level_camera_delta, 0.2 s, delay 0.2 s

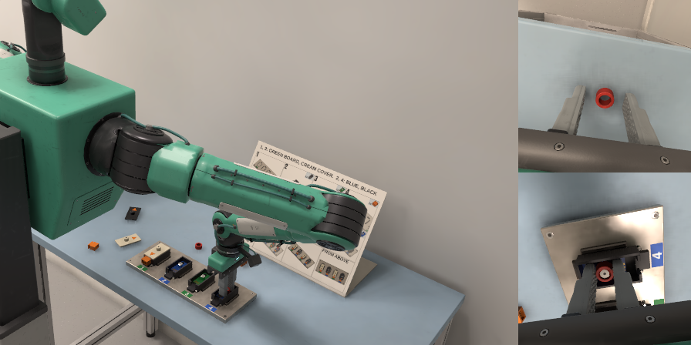R 5 1086 1298, 0 100 -1, -59 0 -80, 19. L -383 1109 1877, 0 100 0, 60 0 80, 42. Base. Camera 1126, 4 49 87, 100 -8 0

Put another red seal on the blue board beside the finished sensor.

R500501500500500500499 L500500500500500500476 B500500500
